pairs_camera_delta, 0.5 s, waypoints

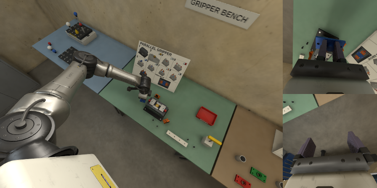R 469 445 375, 0 44 90, 71 63 -31, 94. L 19 18 832, 0 44 90, 30 -86 42, 20. Base. Head 45 64. Camera 898, 0 -44 -90

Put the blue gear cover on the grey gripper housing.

R: rotation rx=+0.1 ry=+0.0 rz=+0.0 | L: position x=+92 y=+44 z=-23 rotation rx=+0.0 ry=+7.3 rz=+15.3 grip=-11 | base forward=+0 left=+0 turn_left=+0.0
